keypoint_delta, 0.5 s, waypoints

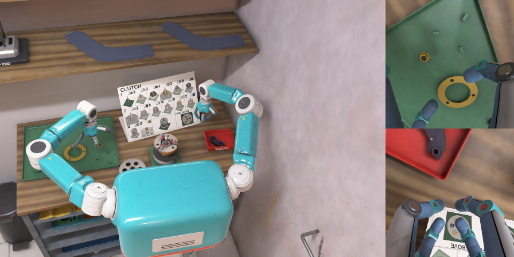R 175 1428 1313, -1 100 0, -99 -1 14, 24, tips 0 -19 123, 19 0 123, 0 19 123, -19 0 123. L -366 1436 1130, 0 100 0, 54 0 -84, 48, tips 0 31 111, 96 0 109, 0 -31 112, -92 0 112. Base. Camera 1555, 6 75 65, 100 -9 0

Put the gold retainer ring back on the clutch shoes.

R500500500505500499496500501t500500500i499500500m500500500r500500500 L397542500510500501489500497t500500500i500500500m500500500r496500496 B500500500
